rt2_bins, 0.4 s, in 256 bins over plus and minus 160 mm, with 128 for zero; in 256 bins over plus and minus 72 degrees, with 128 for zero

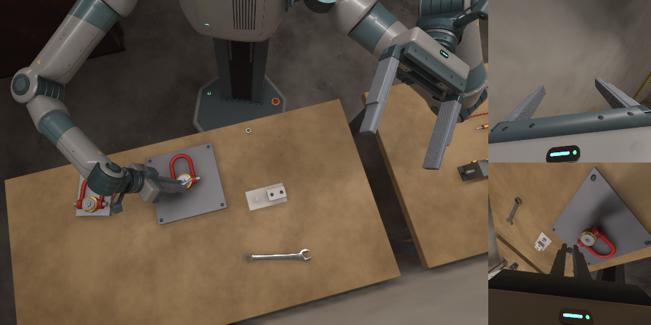R 581 -106 1000, -12 53 -84, -57 -73 -38, 16. L 533 343 1518, 97 -23 -7, -19 -90 40, 128. Camera 694 118 1976, -22 -3 -98, -13 99 0

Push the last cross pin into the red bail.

0 131 92 128 126 149 107 255 128 128 128 128 128 128 0
